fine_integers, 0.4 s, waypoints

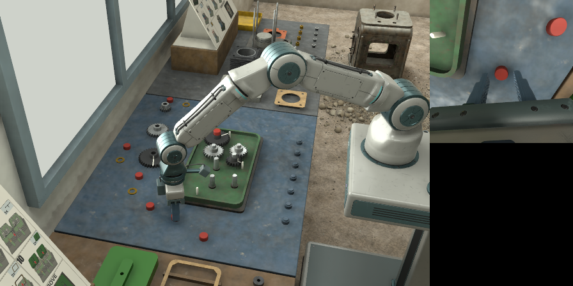R 634 281 22, 0 0 -100, -40 92 0, 41. Base. Camera 282 1265 1039, 19 -78 -60, -97 -24 1
63367,28058,2153,6342,-30765,10,4073,0,0,0

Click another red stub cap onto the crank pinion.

63364,28003,554,6345,-30768,2,4073,9,0,1
